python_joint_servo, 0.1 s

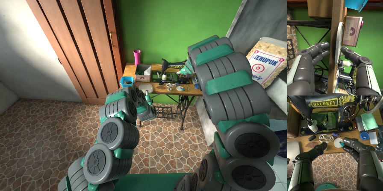R joints 25 10 -17 23 68 8 45, 788 -330 951, 64 -8 -77, -14 -99 0, 39, tips 0 -29 145, 12 28 147, -12 28 147. L joints -55 21 30 26 6 -26 156, 775 -39 760, 98 6 -21, 21 2 98, 28, tips 0 23 145, 12 -23 147, -12 -23 147. Camera 31 -1 1493, 70 -1 -71, -2 -100 0
right.servo_j([0.432, 0.175, -0.301, 0.404, 1.186, 0.132, 0.788])
right.gripper.move(0.039)
right.move_thumb(0.000, -0.029, 0.145)
right.move_index(0.012, 0.028, 0.147)
right.move_middle(-0.012, 0.028, 0.147)
left.servo_j([-0.961, 0.363, 0.529, 0.452, 0.101, -0.457, 2.722])
left.gripper.move(0.028)
left.move_thumb(0.000, 0.023, 0.145)
left.move_index(0.012, -0.023, 0.147)
left.move_middle(-0.012, -0.023, 0.147)

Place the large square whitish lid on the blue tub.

right.gripper.move(0.040)
right.move_thumb(0.000, -0.028, 0.145)
right.move_index(0.012, 0.027, 0.147)
right.move_middle(-0.012, 0.027, 0.147)
left.servo_j([-0.962, 0.362, 0.529, 0.451, 0.104, -0.457, 2.720])
left.gripper.move(0.021)
left.move_thumb(0.000, 0.018, 0.145)
left.move_index(0.012, -0.018, 0.147)
left.move_middle(-0.012, -0.018, 0.147)
